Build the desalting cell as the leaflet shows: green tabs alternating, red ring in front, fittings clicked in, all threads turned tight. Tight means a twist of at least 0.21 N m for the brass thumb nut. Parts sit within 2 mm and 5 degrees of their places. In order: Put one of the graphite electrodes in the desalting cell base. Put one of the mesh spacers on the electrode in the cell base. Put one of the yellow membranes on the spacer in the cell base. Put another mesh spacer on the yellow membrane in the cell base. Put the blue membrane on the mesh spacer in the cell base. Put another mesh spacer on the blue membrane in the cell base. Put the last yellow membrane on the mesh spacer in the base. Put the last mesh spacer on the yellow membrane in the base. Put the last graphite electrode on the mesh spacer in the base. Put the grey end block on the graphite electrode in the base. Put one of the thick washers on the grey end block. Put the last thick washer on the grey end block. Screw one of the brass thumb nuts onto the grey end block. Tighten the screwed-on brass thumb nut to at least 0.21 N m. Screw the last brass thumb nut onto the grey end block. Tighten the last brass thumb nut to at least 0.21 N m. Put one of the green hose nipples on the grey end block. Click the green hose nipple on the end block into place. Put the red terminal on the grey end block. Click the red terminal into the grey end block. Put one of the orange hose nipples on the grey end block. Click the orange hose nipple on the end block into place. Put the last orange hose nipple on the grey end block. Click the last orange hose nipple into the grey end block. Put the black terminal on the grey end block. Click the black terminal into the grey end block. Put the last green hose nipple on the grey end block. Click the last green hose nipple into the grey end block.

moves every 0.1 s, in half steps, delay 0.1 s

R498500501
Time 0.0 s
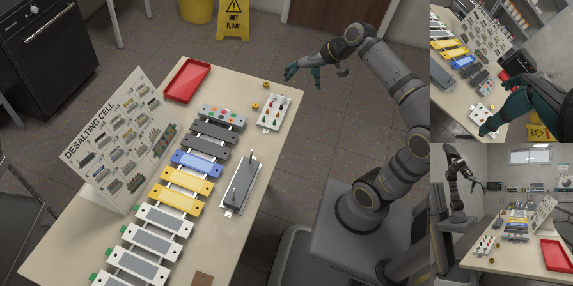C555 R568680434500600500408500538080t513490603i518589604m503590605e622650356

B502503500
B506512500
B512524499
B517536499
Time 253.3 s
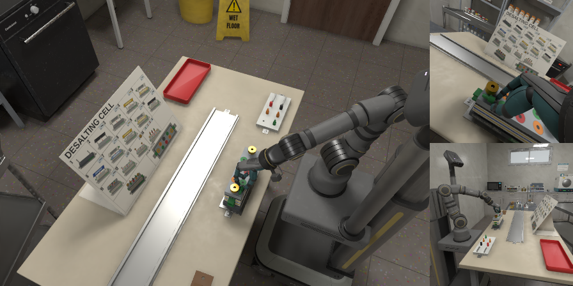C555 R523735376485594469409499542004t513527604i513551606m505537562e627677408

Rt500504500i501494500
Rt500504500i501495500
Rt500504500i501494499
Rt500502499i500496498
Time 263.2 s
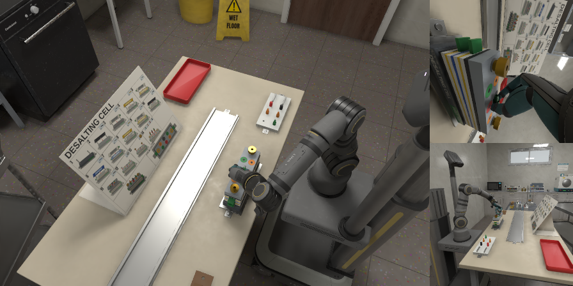C555 R524734389529564571407500538002t513527605i514548606m506537556e591677398

R500476500485498497500m500501498
R500484500478496499500
R499490498475496501500
R500492500472496500500
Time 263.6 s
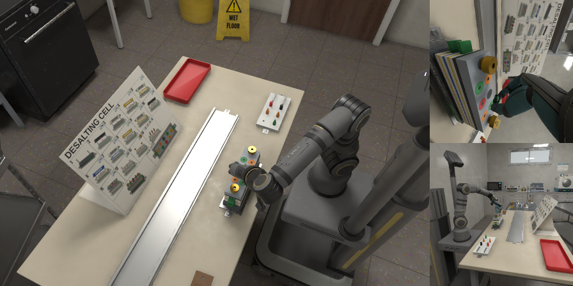C555 R524731389529569566407503537002t513527605i514548606m506537553e594676399

R499494498472496500500
R500494500472496500500
R500494500473496502500
R500494500473496502500
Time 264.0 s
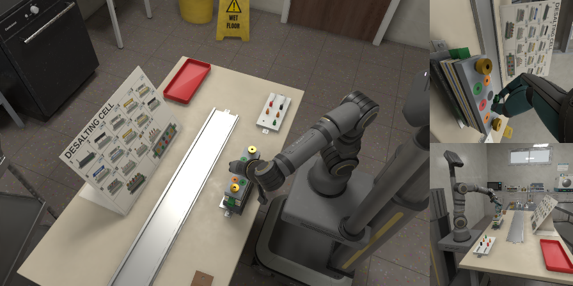C555 R524730388527580553406510533002t512527605i514548606m506538553e599675401

R499494498473496502500
R499496498472496500500
R500496500472494500500t502511497
R500494500473494502500
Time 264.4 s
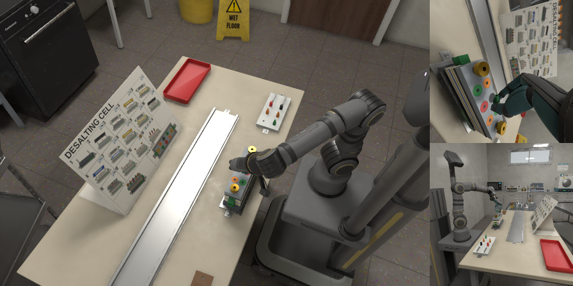C555 R524729387525588540405514529002t512527605i514548606m506538553e604674402

R498494501473494502500
R497494499473494502500
R500496500473494502500
R500496500473494502500
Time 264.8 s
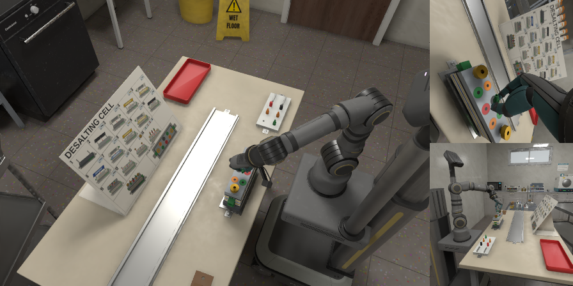C555 R524729386523594527404517523002t513528605i514548606m506538553e609674403

R500496500472496503500
R499496498473496505500
R500498500473494505500
R500498500474494504500
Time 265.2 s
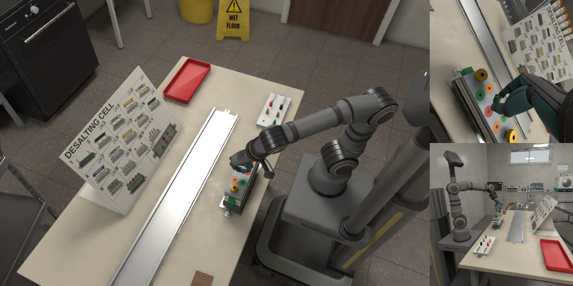C555 R524728385521597512403519517002t513528605i514548606m506538553e613674405

R498498501474494504500
R499500498474494504500
R499500498473494505500
R500500500473494505500
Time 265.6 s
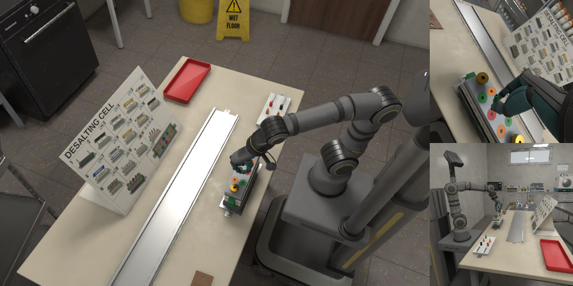C555 R524728384518598497402518510002t513528605i514548606m506538553e616675406

R500500500474494506500
R500500500474494506500
R499502498474494506500
R498502501474494506500
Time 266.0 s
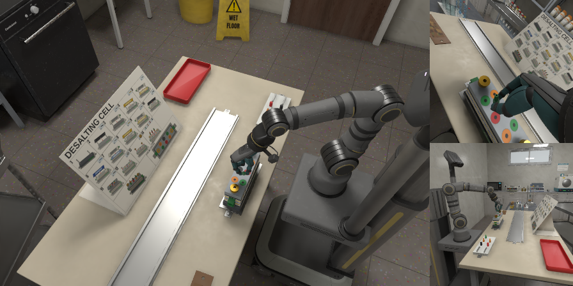C555 R524729383515597482401516504002t513528605i514548606m506538553e619675407

R498502501475494505500
R500502500475494505500
R499502498474494506500
R499502498474496506500
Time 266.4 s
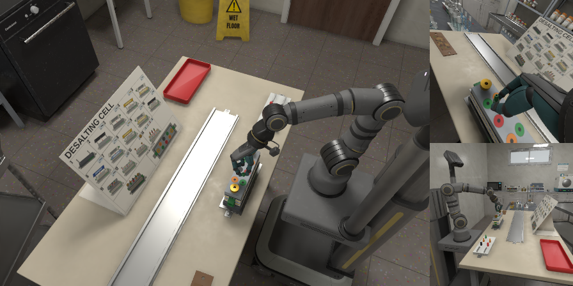C555 R524729382513594468401513498002t513528605i514548606m506538553e621676409

R498502501474496506500
R500504500475496508500
R499502498475494508500
R499504498475494508500
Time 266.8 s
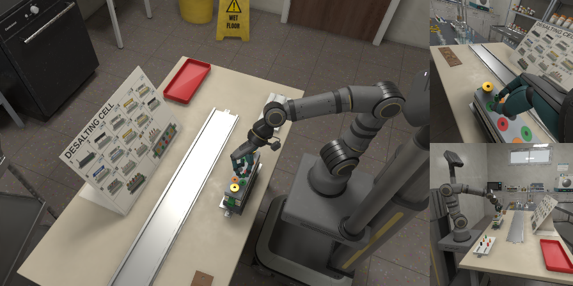C555 R523729382510588454401508494002t513528605i514548606m506538553e622676412

R499502498475494508500
R500504500475496508500
R500504500477496509500
R500508500482498506500t503510497
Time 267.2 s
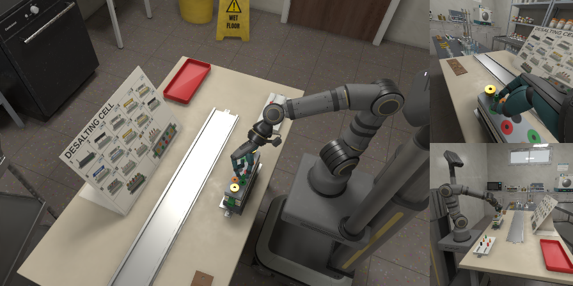C555 R523730381508582443401503490002t513528605i514548606m506538553e622676414

R498512501489498504500
hold
hold
hold
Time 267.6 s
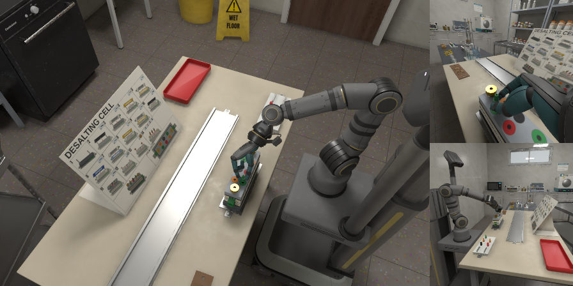C555 R523731380506577437401499488002t514528605i514548606m506538553e621676416

R500500500
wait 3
Rt500511497
hold
hold
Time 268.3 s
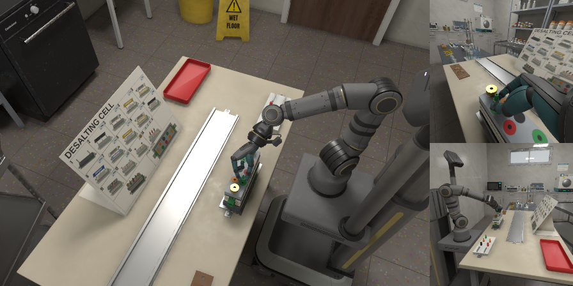C555 R523731380506577437401499488002t515528605i514548606m506538553e621676416

R499502503500500504500
R502506503501500509500
R502506503
R501506502
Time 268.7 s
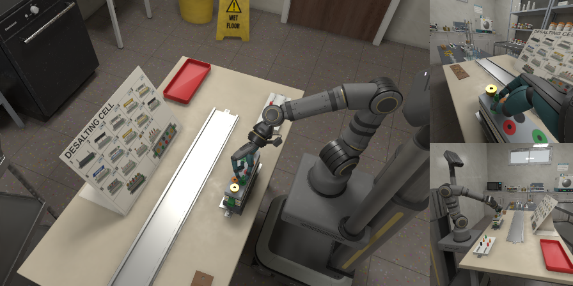C555 R523732380505577437401497488002t514528605i514548606m506538553e622677417

R498506501501500502500
R498506501
hold
R499504503
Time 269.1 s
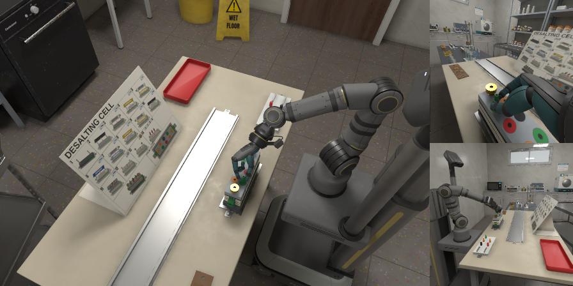C555 R523733380503578437401495488002t514528605i514548606m506538553e622677417

R498502501
hold
R500500500
R501500502
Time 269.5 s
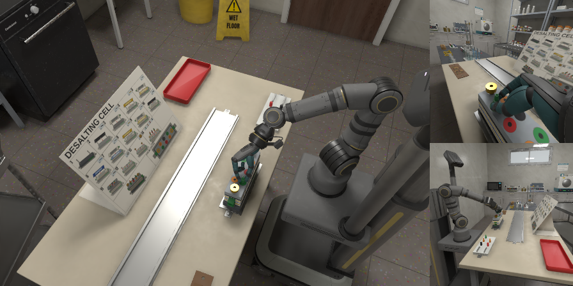C555 R523733380503578437401495488002t514528605i514548606m506538553e622677417

Re502502508
R500502504
R499502503
R498504501
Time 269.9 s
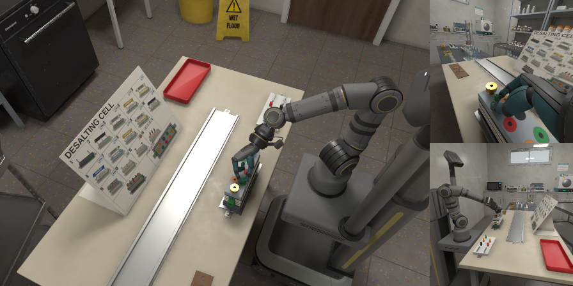C555 R524734380503578437401494488002t514528605i514548606m506538553e622677418

hold
hold
hold
hold
hold
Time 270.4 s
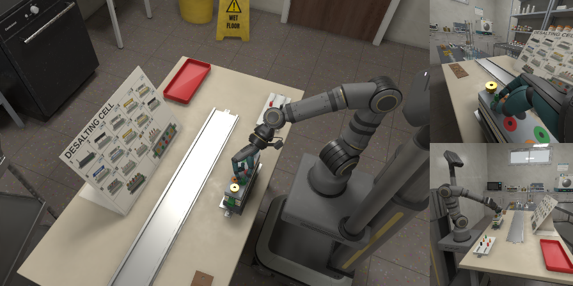C555 R523734380503578437401494488002t514528605i514548606m506538553e622677418

R499502503
R499504503
R498506501
hold
hold
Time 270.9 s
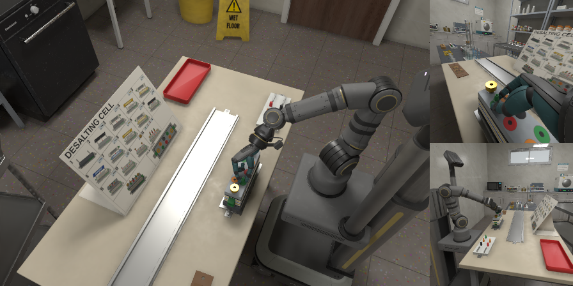C555 R523735380503578437401494488002t514528605i514548606m506538553e622677418

hold
Rt500505499i501495499
Rt499500500i500499500
Rt500499500i500501500
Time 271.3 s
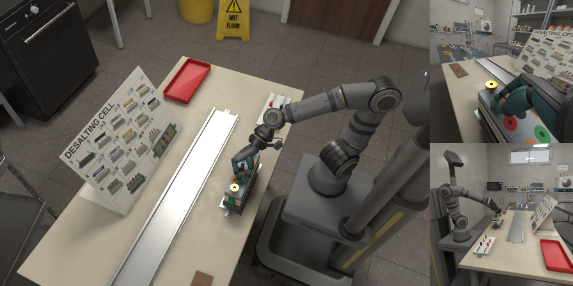C555 R523735380503578437401494488002t514528605i514549606m506538553e622677418

Rt500498500i500501500
Rt500498500i500502500
Rt500497500i500503500
Rt499493499i499507499m500500502
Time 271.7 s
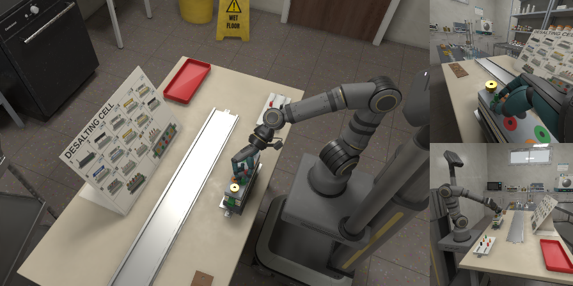C555 R523735380503578437401495488005t515526605i514550606m506538553e622677418

Rt498493499i499505499m500499506
R501500502t497493500m500500504
Rt498498500m500500502
Rt500502500m500499503
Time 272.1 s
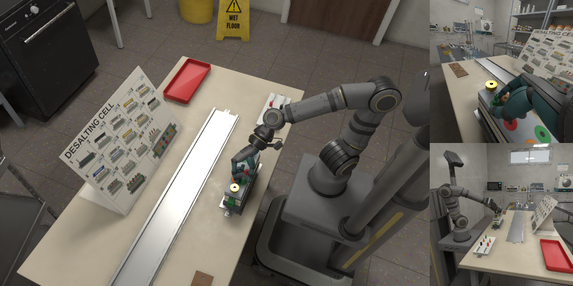C555 R523735380503578437401495488014t513520604i513556605m506537557e622677418

Rt500503500m500499504
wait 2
Rm500501502
hold
R499492505
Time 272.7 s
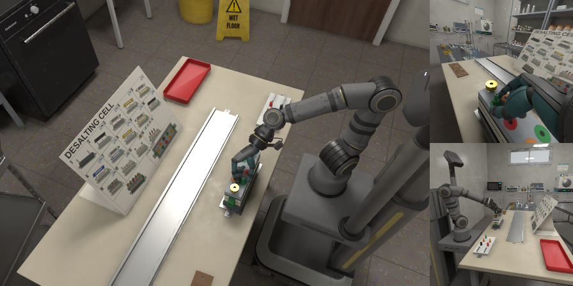C555 R524735380503578437401494488012t513522604i513557605m506536562e622677418

R498480513
R499464514
R498452513502502499500
R500452504510504497500
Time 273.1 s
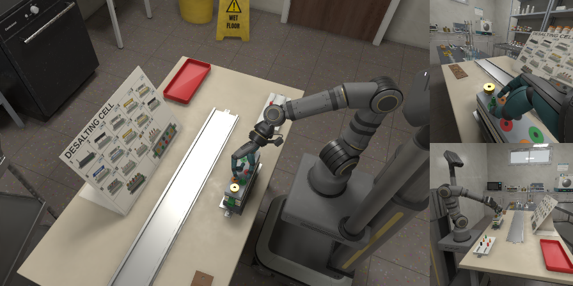C555 R523732382503578437401494488012t513522604i513557605m506537563e623677418

R503462498520510495500
R507478491530514492500
R506488490537518492500
R506494490542520492500
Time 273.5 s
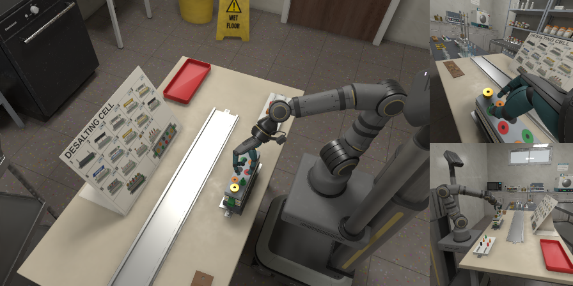C555 R524726382502585447400499494012t513522604i513557605m506537563e626678415

R507496489543520494500
R507496489543520494500
R507496489541522495500
R506498487542522496500
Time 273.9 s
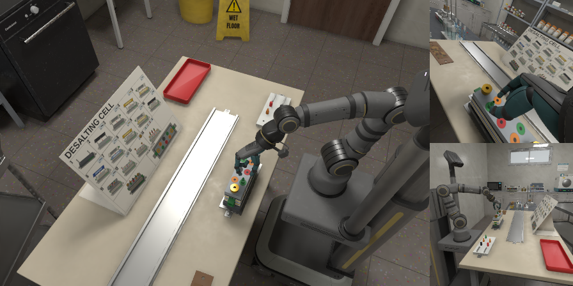C555 R525725381501595467400503505012t513522604i513557605m506537563e629678408

R507498489540522497500
R507502489537520499500
R505508493531516501500
R501510495519510501500
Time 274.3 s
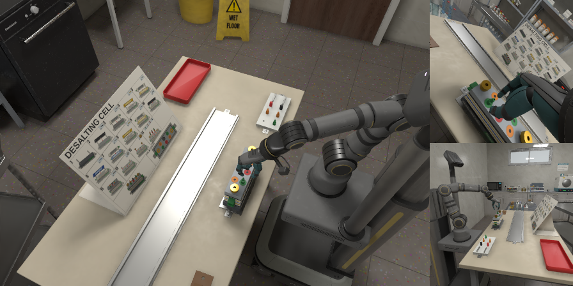C555 R527725379500600493402501520012t513522604i513557605m506537563e629678402

R501506497510506501500
R500502500
hold
R499500503
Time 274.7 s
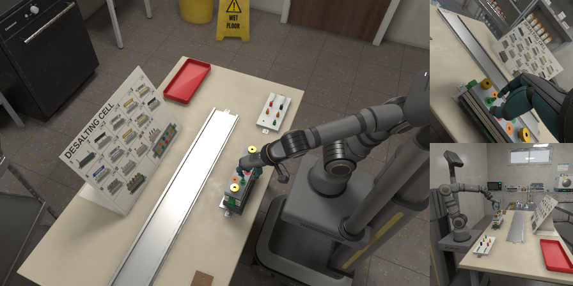C555 R527726378499600500403499523012t513522604i513557605m506537563e628678399

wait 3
R503502501
R506506499499500498500
R506508499
R503508501
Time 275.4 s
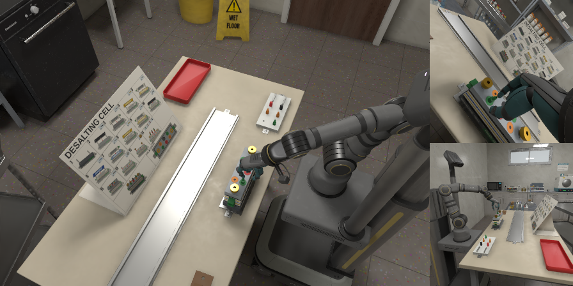C555 R528727378500600500403500523012t513522604i513557605m506537563e629678399

R499512503
R499516503
R499520503
R501526502
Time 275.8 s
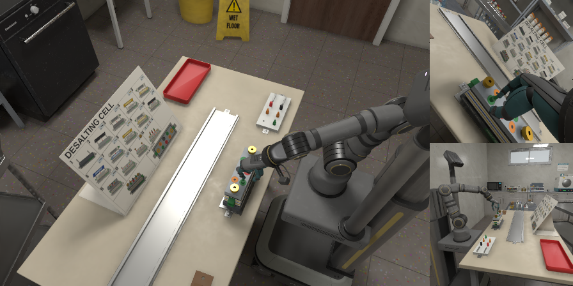C555 R528728378499600500403499523012t513522604i513555605m506537563e629678399

R501528502
Ri499503501
R502524503501500495500i499504502
hold
Ri499505503
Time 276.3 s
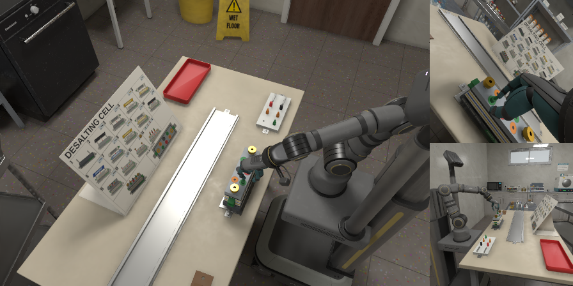C555 R528729378497600500403497523011t513522604i513554604m506537563e629678399

hold
Ri499506502
R500524504t500503500i500502501
R500516504t500505499i500497499m500500499
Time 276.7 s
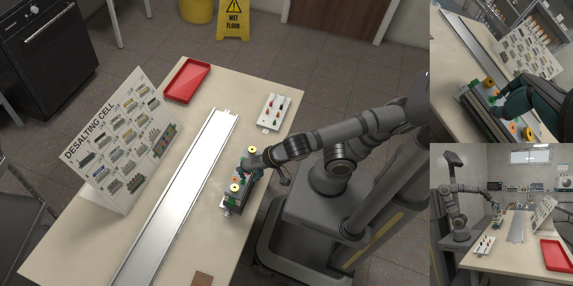C555 R528729378497600500403497523011t513522604i513554605m506537563e630678399

R500506504t501511497i502490497m500500497
R502498503t502517494i503483494
R499492503t502516495i503482494m500500497
R482488506t501510497i502489496m500500497
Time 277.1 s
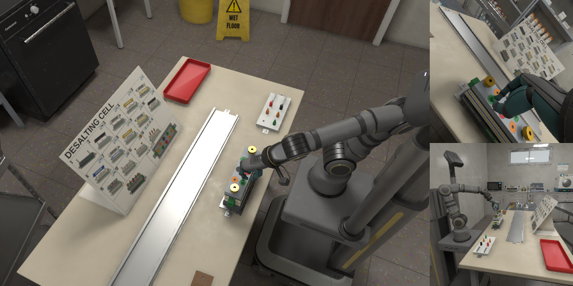C555 R528729378499600500403499523000t514534601i515543602m506537560e629678399

R468494509t499490504i498511504m500500503
R471514510t499489503i498512504
R483534507t499491503i498510503
R493538504
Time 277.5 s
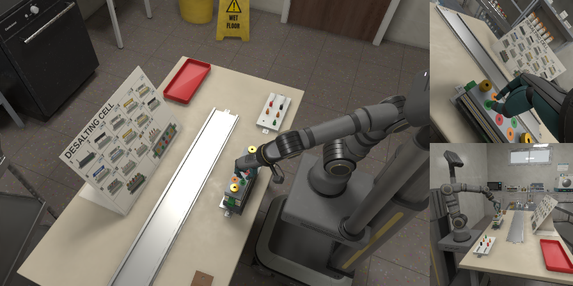C555 R524729379500600500403500523004t513527604i514552605m506537562e625677399

R499532503
R498518501
hold
hold
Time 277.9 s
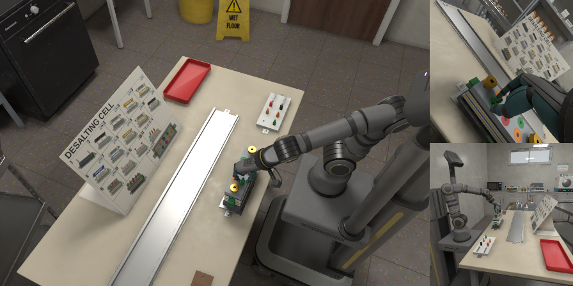C555 R524734379500600500403500523008t513525605i513554606m506537563e624677399

hold
R499502503t500505500i500497500
Rt500507500i500494500
hold
Rt500505498i500497498m500500499
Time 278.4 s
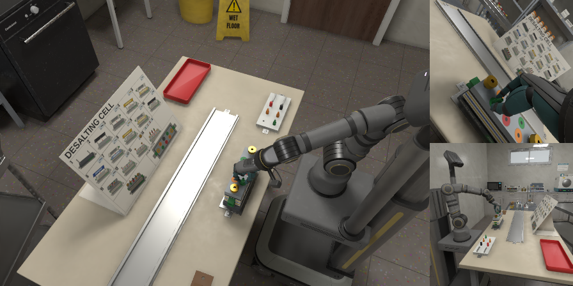C555 R524734379500600500403500523003t513528605i513551606m506537563e624677399

Rt501509497i501494497m500500498
Rm500500497
Rt501511496i501492497
Rt501511496i502491497m500500497
R498496501
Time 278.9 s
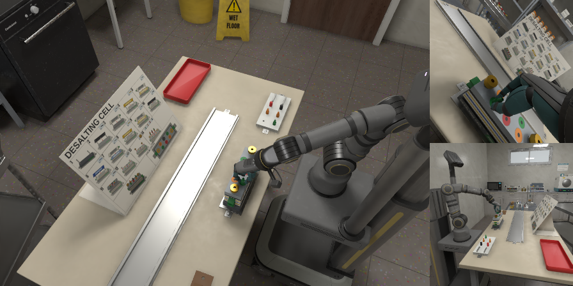C555 R524734379500600500403500523002t513529605i513550605m506537560e624677399

R498492501m500500497
Ri501491497
hold
Rm500500498
hold
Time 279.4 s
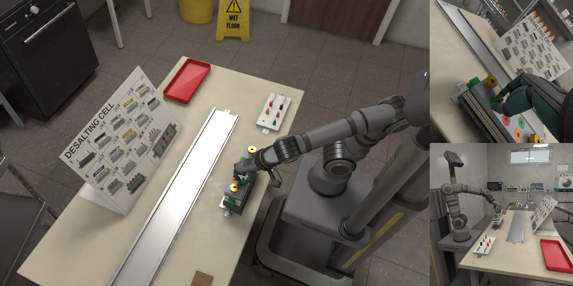C555 R524734379500600500403500523002t513529604i514550605m506537557e624677399

R499494503
Rm500500498
hold
Rt501509497i501494498
Rt500503499i500498499m500500501
R498498501t500499500i500501500
Rt500499500i500501500
R499502503t500498500i500502500
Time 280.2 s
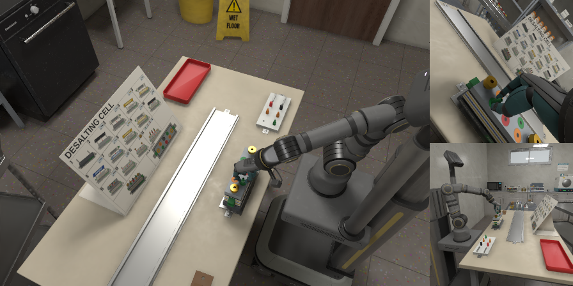C555 R524734379500600500403500523003t513528605i513550605m506537555e624677399

Rt500498500i500503500
Rt500494500i500506500m500500501
R499498503t500490500i500510501m500501503
R499494503
